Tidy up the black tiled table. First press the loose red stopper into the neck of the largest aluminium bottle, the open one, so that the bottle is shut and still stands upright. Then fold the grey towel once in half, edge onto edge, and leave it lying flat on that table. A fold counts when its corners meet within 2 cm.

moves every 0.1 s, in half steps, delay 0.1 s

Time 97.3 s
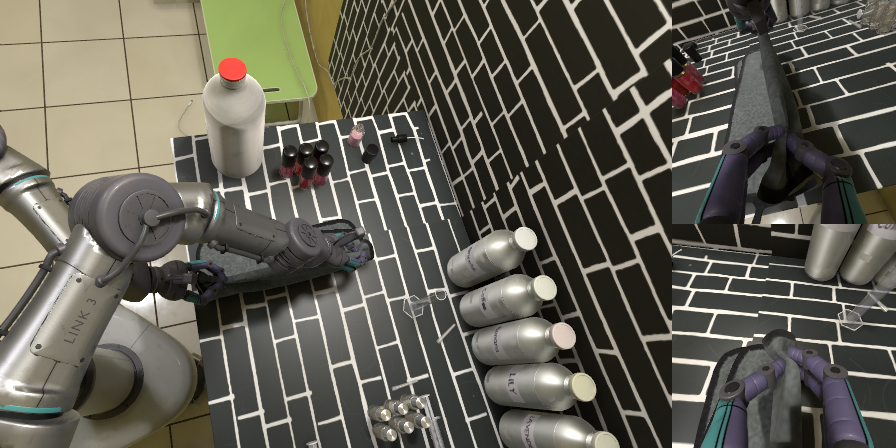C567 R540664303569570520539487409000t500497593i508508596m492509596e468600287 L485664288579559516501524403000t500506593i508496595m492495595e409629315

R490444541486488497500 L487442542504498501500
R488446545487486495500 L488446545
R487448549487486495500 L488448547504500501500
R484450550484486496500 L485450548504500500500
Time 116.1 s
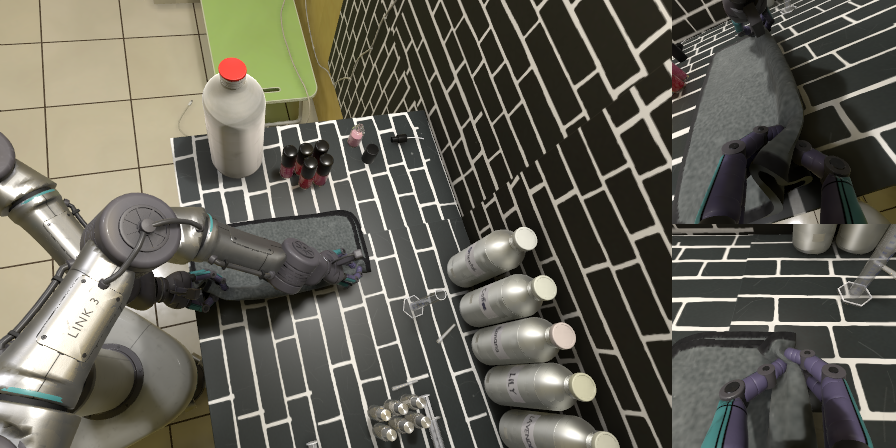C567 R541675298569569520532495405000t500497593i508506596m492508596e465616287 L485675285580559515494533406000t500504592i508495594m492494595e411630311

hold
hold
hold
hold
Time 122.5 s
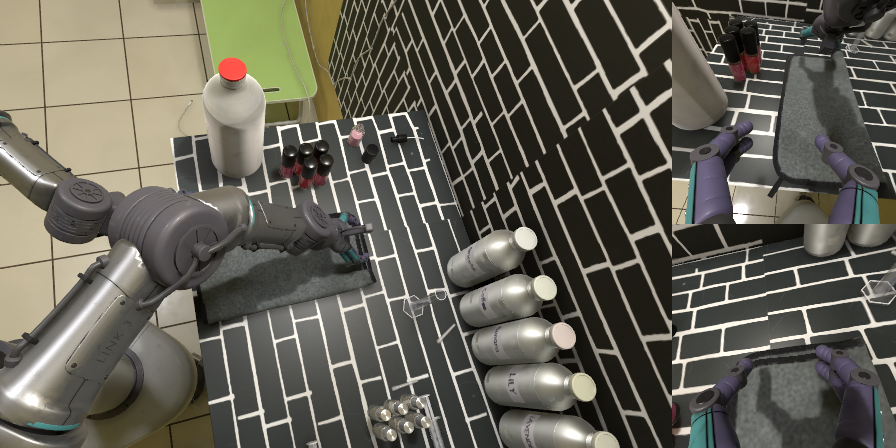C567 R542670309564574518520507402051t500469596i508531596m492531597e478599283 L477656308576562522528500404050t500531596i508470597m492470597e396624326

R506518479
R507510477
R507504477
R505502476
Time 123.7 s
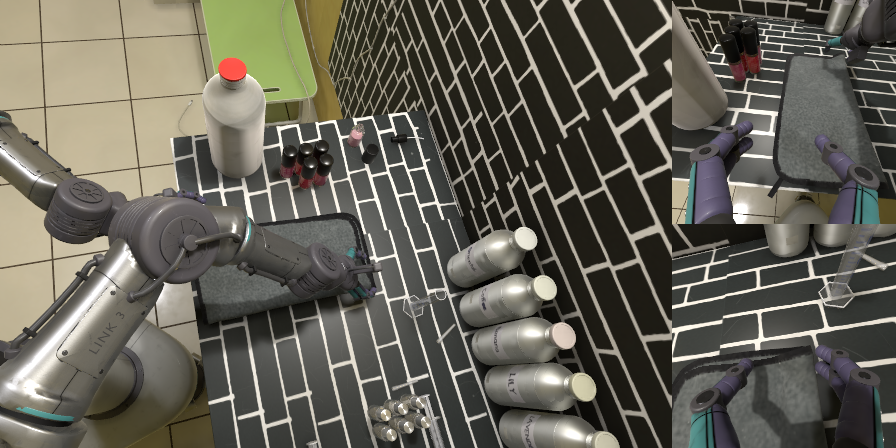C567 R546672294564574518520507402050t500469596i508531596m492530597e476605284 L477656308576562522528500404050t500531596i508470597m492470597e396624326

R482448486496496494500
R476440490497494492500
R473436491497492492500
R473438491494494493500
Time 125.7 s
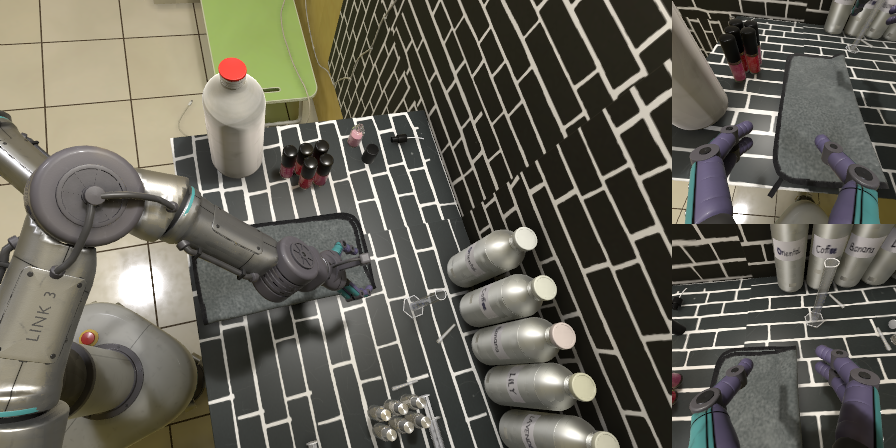C567 R537650290569569520527500404050t500469596i508531596m492530597e461591288 L477656308576562522528500404050t500531596i508470597m492470597e396624326

hold
hold
hold
hold
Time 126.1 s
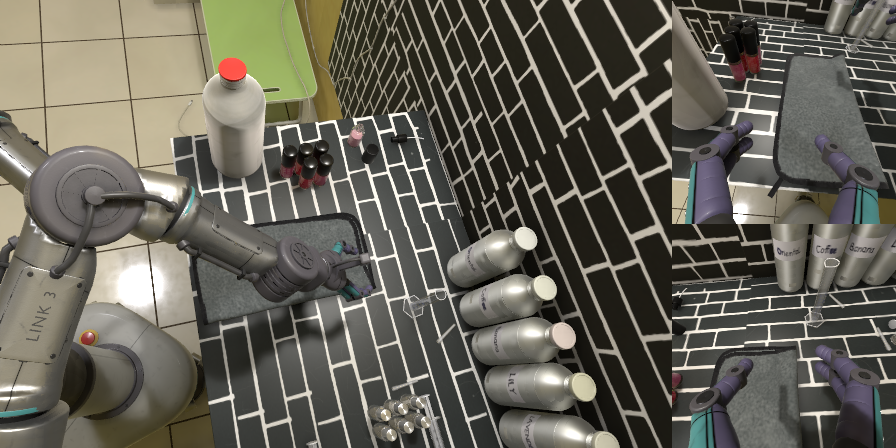C567 R537650290569569520527500404050t500469596i508531596m492530597e461591288 L477656308576562522528500404050t500531596i508470597m492470597e396624326

done
